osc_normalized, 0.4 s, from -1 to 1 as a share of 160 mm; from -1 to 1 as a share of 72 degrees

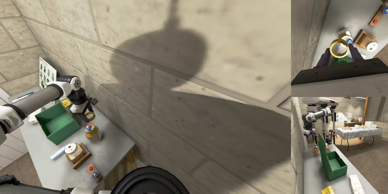R 594 361 205, 0 0 -100, -100 -8 0, 58. Base. Camera 257 9 697, 72 7 -69, 9 -100 0

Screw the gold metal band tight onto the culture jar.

[0.000, 0.000, 0.000, 0.000, 0.000, 0.000, 0.04, -0.488, -0.215, 0.105]
